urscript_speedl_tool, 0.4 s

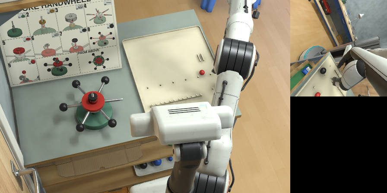R 313 1341 965, -44 88 -19, 37 -1 -93, 24, tips 22 35 177, 21 98 178, 9 62 105, -14 57 94, -30 55 84. Base. Camera 2333, 3 84 54, 100 -3 0

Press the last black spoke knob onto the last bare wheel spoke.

speedl(in_tool([0.080, -0.009, 0.054, 0.08, -0.06, 0.13]), a=5)
rq_move(209)
set_thumb([0.000, 0.000, 0.000])
set_index([0.000, 0.000, 0.000])
set_middle([0.000, 0.000, 0.000])
set_ring([0.000, 0.000, 0.000])
set_little([0.000, 0.000, 0.000])
set_base([0.000, 0.000, 0.000])
